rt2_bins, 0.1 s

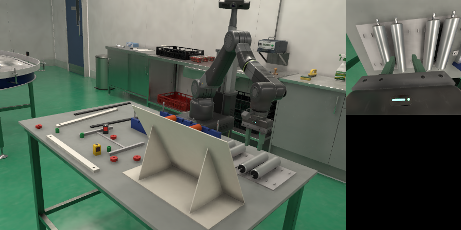R 391 545 100, 0 -1 -100, -1 -100 1, 47. Base. Camera 1420 1066 569, -69 -66 -31, -71 71 6

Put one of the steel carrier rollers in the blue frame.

0 128 143 125 128 128 128 146 128 128 128
